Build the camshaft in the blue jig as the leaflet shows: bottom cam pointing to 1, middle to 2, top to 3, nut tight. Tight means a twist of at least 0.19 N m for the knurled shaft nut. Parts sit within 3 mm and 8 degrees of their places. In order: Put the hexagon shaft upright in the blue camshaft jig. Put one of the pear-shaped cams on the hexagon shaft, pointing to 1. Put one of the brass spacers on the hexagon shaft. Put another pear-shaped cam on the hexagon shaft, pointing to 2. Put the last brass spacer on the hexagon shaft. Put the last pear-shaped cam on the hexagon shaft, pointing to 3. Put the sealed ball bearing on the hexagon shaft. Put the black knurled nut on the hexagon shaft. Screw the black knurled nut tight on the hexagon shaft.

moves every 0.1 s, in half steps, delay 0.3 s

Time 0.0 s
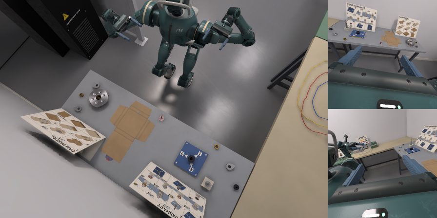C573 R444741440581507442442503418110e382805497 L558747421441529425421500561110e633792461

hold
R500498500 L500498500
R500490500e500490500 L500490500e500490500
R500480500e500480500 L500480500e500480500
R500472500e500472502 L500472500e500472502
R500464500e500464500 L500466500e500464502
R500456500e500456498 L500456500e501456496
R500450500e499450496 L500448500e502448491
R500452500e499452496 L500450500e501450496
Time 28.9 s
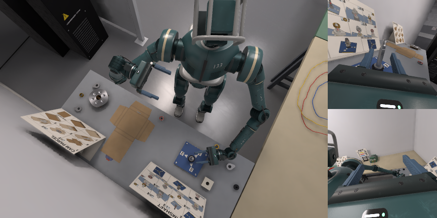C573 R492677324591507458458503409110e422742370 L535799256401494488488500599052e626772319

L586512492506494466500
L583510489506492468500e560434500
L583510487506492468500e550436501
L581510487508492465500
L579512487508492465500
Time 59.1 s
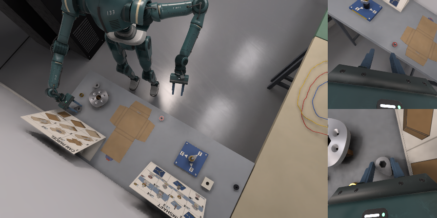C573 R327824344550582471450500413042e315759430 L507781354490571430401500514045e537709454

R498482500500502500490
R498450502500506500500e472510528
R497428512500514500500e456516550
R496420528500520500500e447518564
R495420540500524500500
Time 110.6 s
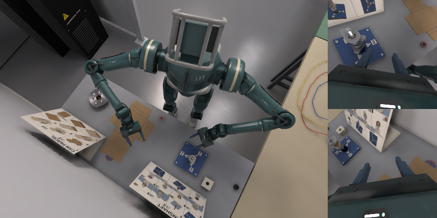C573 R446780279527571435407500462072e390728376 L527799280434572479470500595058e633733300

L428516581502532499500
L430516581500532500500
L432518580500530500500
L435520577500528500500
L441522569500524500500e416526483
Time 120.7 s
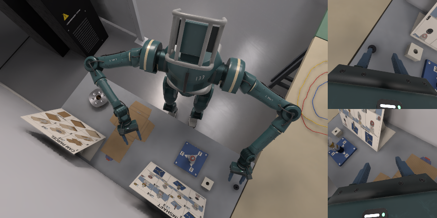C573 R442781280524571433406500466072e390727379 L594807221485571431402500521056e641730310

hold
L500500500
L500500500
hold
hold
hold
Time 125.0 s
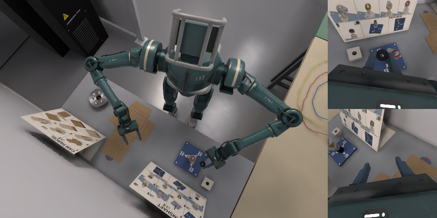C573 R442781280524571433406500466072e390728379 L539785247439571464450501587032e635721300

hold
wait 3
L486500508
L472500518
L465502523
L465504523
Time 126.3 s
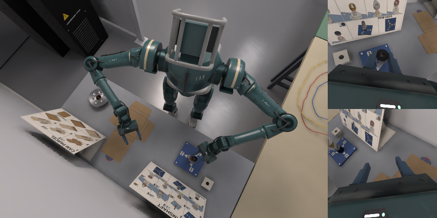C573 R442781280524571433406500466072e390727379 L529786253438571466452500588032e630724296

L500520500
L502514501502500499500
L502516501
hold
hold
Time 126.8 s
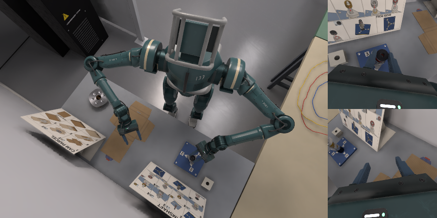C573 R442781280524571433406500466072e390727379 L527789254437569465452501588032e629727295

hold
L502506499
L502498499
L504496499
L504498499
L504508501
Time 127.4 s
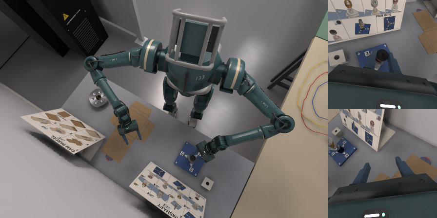C573 R442781280524571433406500466072e390727379 L527789254438570466452500588032e629727295

L502516499
L500512500
hold
hold
L500500500500500500516
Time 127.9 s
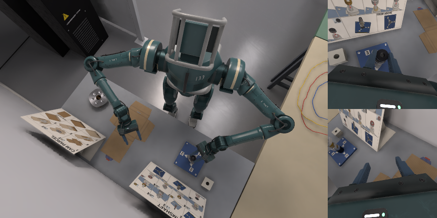C573 R442781280524571433406500466072e390727379 L528791254438571466452500588032e629727295

hold
hold
hold
hold
hold
hold
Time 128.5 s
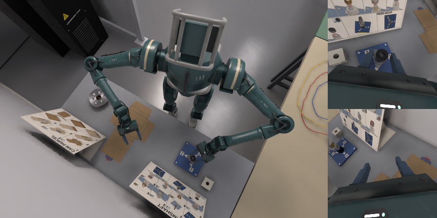C573 R442781280524571433406500466072e390727379 L528791254438571466452500588048e629728295

hold
L500502500507500488500
L499506498513500473500e468470468
L499506498516500468500
L500506500516500468500
L500506500516500470500
L502504499518500468500
L502504499518500468500
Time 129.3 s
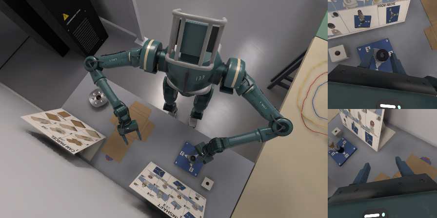C573 R442781280524571433406500466072e390727379 L528792254449582472452500588048e623723290

L502504499516500470500
L502502499516500470500
L502502501516500468500
L500502500516500468500
L500502500514500471500
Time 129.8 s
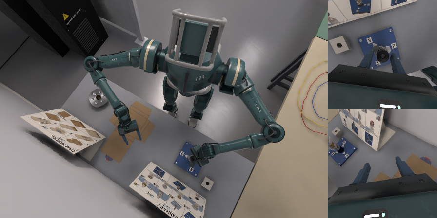C573 R442781280524571433406500466072e390727379 L528793254475596487452500588048e610718281

L502500499510500483500
hold
hold
hold
L498500501
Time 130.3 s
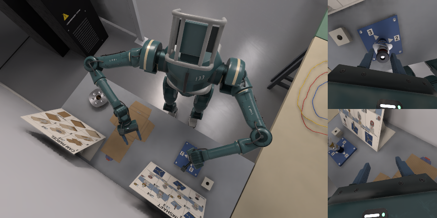C573 R442781280524571433406500466072e390727379 L529793254500600500452500588048e596716276

hold
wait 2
L500500500500500500460
L500500500500500500460
L500500500500500500460
L500500500500500500462
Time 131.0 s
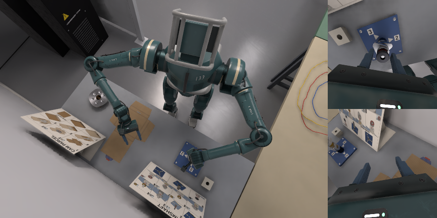C573 R442781280524571433406500466072e390727379 L529793254500600500452500588048e596716276

hold
hold
L502500499500524500500
L502500499498566501500
L500500500498596499500e496496499
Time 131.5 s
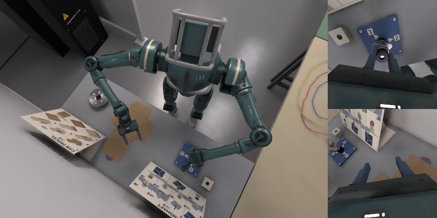C573 R442781280524571433406500466072e390727379 L529793254500600500452500588032e596716276

L501500498498604499500
L501500498498604499500
L501500498498606501500
L501500498498606501500
L501500496498606501500e500498500
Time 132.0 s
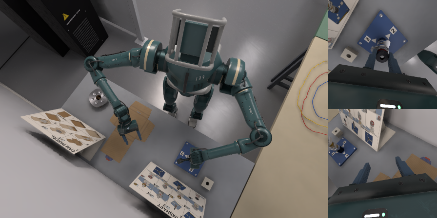C573 R442781280524571433406500466072e390727379 L528793255500600501512500599032e596716276

L501500496496604501500
L499500496496606501500
L499500496498606501500
L499500496498606501500
L499500496496606501500e496496499
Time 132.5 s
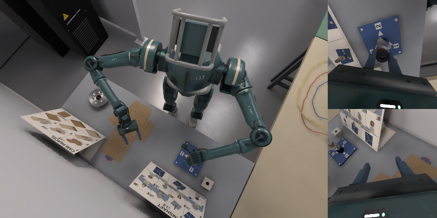C573 R442781280524571433406500466072e390727379 L529793255500600501589500545032e597717276

L499500496496606501500
L499500496496606501500
L499500496498606501500
L497500497498582499500
L497500497498540499500
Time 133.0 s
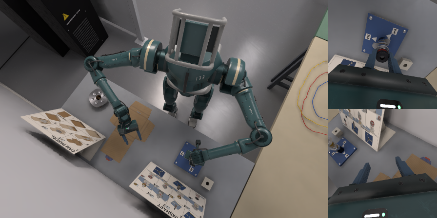C573 R442781280524571433406500466072e390727379 L529793255500600501587501450032e597717276

hold
L499500496498500501500
hold
L499500496498498501514
hold
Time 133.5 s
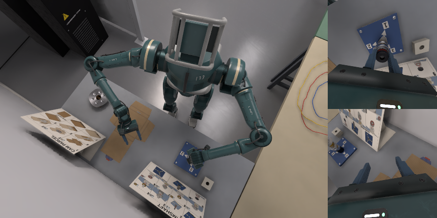C573 R442781280524571433406500466072e390727379 L529793255500600501545501411032e596717276

hold
hold
L498500501500476500500
L498500501500432500500
L500500500500400500500e502494501
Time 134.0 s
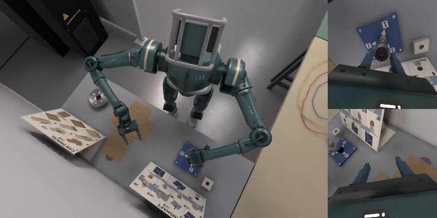C573 R442781280524571433406500466072e390727379 L529793254500600500546500411046e597717276

L500500500500390500500
L500500500500392500500
L501502502502392499500
L501500502502390501500e500498500
L500500500501390502500
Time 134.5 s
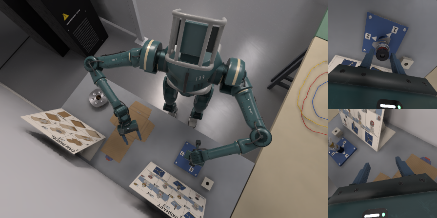C573 R442781280524571433406500466072e390727379 L529793254500600500594500465046e596717276

L500500500500390500500
L500500500502392499500e496498499
L499500498502390499500
L500500500500390500500
L501500502500390500500
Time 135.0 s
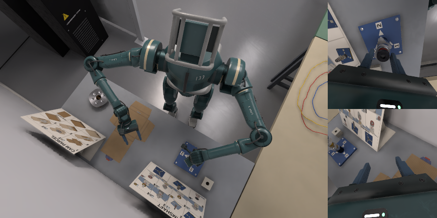C573 R442781280524571433406500466072e390726379 L529793254500600500578500562046e596717276

L500500500500390500500e502494501
L500500500500390500500
L500500500502390499500
L500500500502392501500
L500500500500390500500e500496500
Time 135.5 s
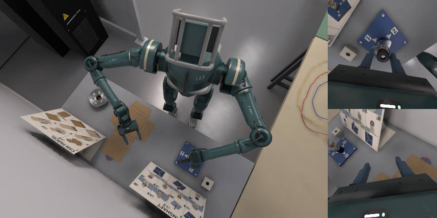C573 R442781280524571433406500466072e390727379 L529793254500600500486500599046e596716276

L500500500500390500500
L499500498500390500500
L500500500502392499500e496496499
L500500500502390499500
L500500500500390500500
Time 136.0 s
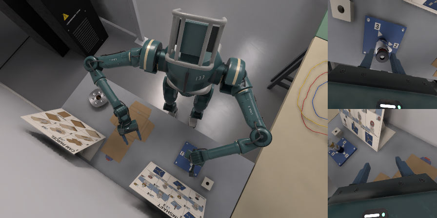C573 R442781280524571433406500466072e390726379 L529793254500600500408500540046e596716276

L500500500500390500500
L500500500500390500500
L500500500500392500500e500496500
L500500500502392499500
L500500500502390499500e496496499
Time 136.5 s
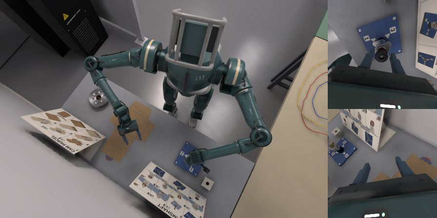C573 R442781280524571433406500466072e390727379 L529793254500600500419500442046e596716276

L500500500500414500500
L500498500500458500500
hold
hold
hold
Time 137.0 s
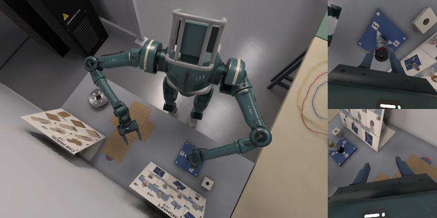C573 R442781280524571433406500466072e390727379 L529793254500600500494500400046e596715276

L500500500500500500460
L500500500500500500460
L500500500500500500460
hold
hold
hold
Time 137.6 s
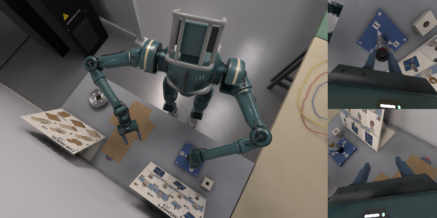C573 R442781280524571433406500466072e390727379 L529793254500600500495500400032e596715276

L500500500500526500500
L500500500500570500500
L500500500498598501500
L499500498498608501500e500500500
L499500498498610501500
L499500498498610501500
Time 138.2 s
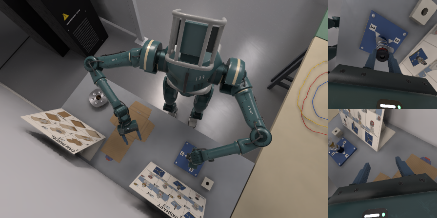C573 R442781280524571433406500466072e390727379 L529793254500600500463500407032e596715276

L499500498498610501500
L499500498498610501500e500498500
L499500498498610501500
L499500498496610501500
L499500498496610501500
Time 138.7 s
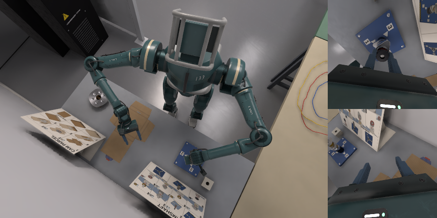C573 R442781280524571433406500466072e390727379 L529793255500600501401500484032e596716276

L499500498498610501500
L499500498498610499500e496498499
L499500498496610499500
L501500498496610501500
L501500496498610501500
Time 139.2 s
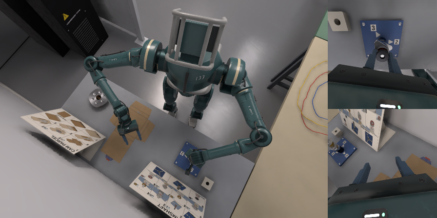C573 R442781280524571433406500466072e390726379 L529793255500600501436499576032e596717276

L501500496498610499500e496494499
L499500498496610499500
L499500498496610501500
L499500496496610501500
L499500496496610501500
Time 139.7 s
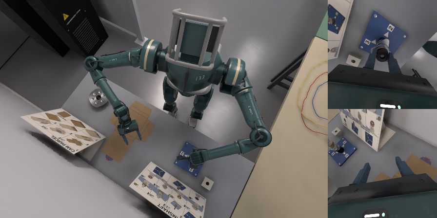C573 R442781280524571433406500466072e390727379 L529793255500600501532499595032e596717276

L499500496498610501500
L499500498498610501500
L499500498499610502500e502496501
L499500498498610501500
L498500499498610501500
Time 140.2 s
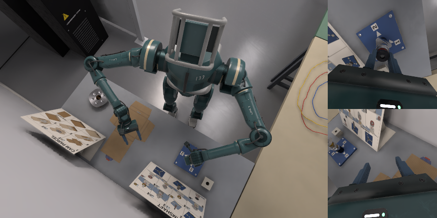C573 R442781280524571433406500466072e390727379 L529793255501600501598499521032e596717276

L499500498498610501500
L499500498498610501500
L499500498498584501500
L499500498498542501500
hold
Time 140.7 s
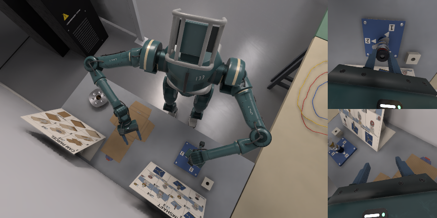C573 R442781280524571433406500466072e390727379 L529794255500600501569501427032e596717276

hold
L499500498498498501515
hold
hold
hold
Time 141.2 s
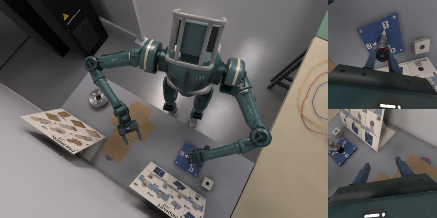C573 R442781280524571433406500466072e390727379 L529794255500600501545501411032e596718276

L500500500500492500500
L500500500500454500500e498492501
L500500500500414500500
L500500500500394500500
L501502502502390499500
